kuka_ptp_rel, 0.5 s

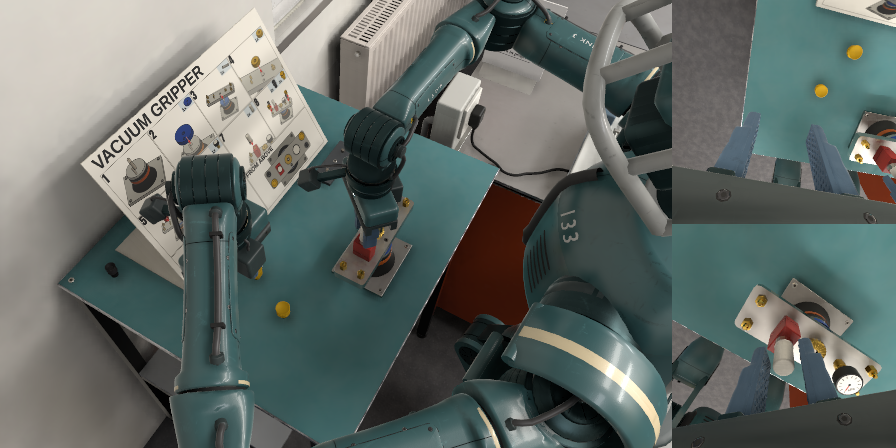R joints 98 5 -93 96 -82 87 -143, 372 66 148, 0 0 -100, 80 -60 -1, 28. L joints 102 59 -86 106 100 -102 -127, 434 279 222, 0 0 -100, 9 -100 0, 44. Torso joints 372. Base. Camera 121 498 892, 33 -46 -82, -81 -59 1

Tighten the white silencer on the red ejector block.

R: PTP_REL {A1 -0.87, A2 0.27, A3 0.86, A4 0.37, A5 -1.08, A6 0.60, A7 -21.18}
